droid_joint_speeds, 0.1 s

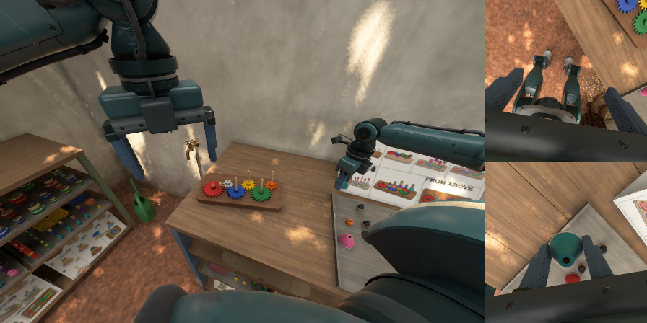R joints 59 94 -69 101 90 -80 -5, 346 -520 129, 0 0 -100, 22 -97 0, 42. L joints 110 12 -75 96 -67 106 -89, 352 -14 377, 0 0 -100, 0 -100 0, 110. Torso joints 469. Base. Camera 109 -33 549, 72 -30 -62, -39 -92 0

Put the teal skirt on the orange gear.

[0.13, -0.57, 0.22, -0.02, -0.20, -0.42, 0.99, 0.69, 0.00, 0.00, 0.00, -0.01, 0.00, 0.00, -0.01, 0.00, 0.000, 0.000, 0.000, 0.00]
